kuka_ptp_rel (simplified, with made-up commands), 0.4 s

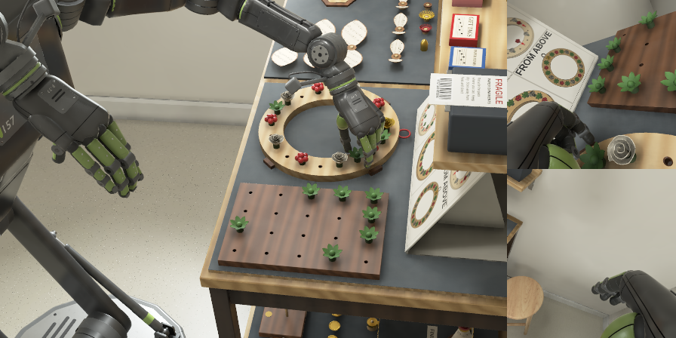R joints 106 45 -51 102 -101 115 -131, 446 -228 499, 0 0 -100, 100 0 0, 96, tips 15 -12 123, 21 106 124, 4 106 125, -13 107 122, -28 104 102. L joints 58 56 -72 67 100 -40 -34, 579 372 44, 4 -3 -100, -85 52 -5, 31, tips 15 -16 124, 15 -78 125, 6 -45 71, -10 -42 63, -21 -40 57. Torso joints 451. Base. Camera 1036 -837 1217, -37 63 -68, 90 43 -9

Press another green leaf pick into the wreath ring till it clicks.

L: PTP_REL {A1 0.66, A2 0.31, A3 0.05, A4 0.60, A5 -0.46, A6 -0.64, A7 0.83}
L: GRIP(31.0)
L: SET_thumb({thumb_x -0.1, thumb_y 0.0, thumb_z 1.0})
L: SET_little({little_x -0.4, little_y 0.1, little_z 1.6})
